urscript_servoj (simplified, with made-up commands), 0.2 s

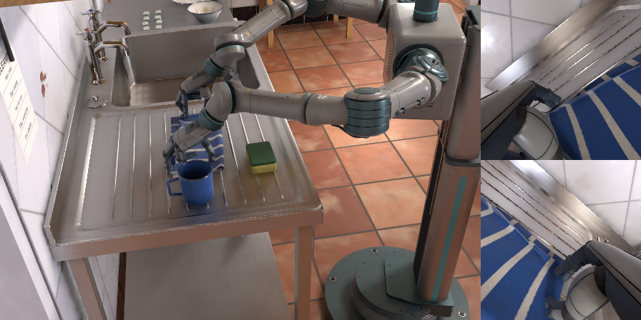R joints 105 3 67 62 68 56 -141, 683 103 912, 6 5 -100, 96 26 7, 35, tips 15 24 122, 24 74 124, 6 74 123, -9 32 78, -19 32 70. L joints 116 63 59 93 -92 -61 73, 643 339 911, 6 -6 -100, -95 -30 -4, 93, tips 15 10 122, 24 -103 119, 6 -105 123, -8 -32 78, -18 -32 70. Torso joints 735. Camera 295 1423 1720, 16 -79 -59, -99 -15 -5
right: servoj([1.8324, 0.0519, 1.1627, 1.0754, 1.1860, 0.9710, -2.4593])
right: rq_move(159)
right: set_thumb([0.015, 0.024, 0.122])
right: set_index([0.024, 0.074, 0.124])
right: set_middle([0.006, 0.074, 0.123])
right: set_ring([-0.009, 0.032, 0.078])
right: set_little([-0.019, 0.032, 0.070])
left: servoj([2.0224, 1.0990, 1.0212, 1.6212, -1.6004, -1.0705, 1.2772])
left: rq_move(0)
left: set_thumb([0.015, 0.010, 0.122])
left: set_index([0.024, -0.103, 0.119])
left: set_middle([0.006, -0.105, 0.123])
left: set_ring([-0.008, -0.032, 0.078])
left: set_little([-0.018, -0.032, 0.070])
set_torso([0.735])

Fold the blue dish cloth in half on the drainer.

right: servoj([1.8145, 0.0302, 1.1693, 1.0245, 1.2121, 0.9796, -2.5039])
right: rq_move(0)
right: set_thumb([0.016, -0.027, 0.115])
right: set_index([0.024, 0.103, 0.120])
right: set_middle([0.006, 0.103, 0.123])
right: set_ring([-0.009, 0.031, 0.078])
right: set_little([-0.018, 0.032, 0.071])
left: servoj([2.0188, 1.0985, 1.0194, 1.6215, -1.6093, -1.0639, 1.2807])
left: set_thumb([0.015, 0.009, 0.123])
left: set_index([0.024, -0.104, 0.119])
left: set_little([-0.018, -0.032, 0.071])
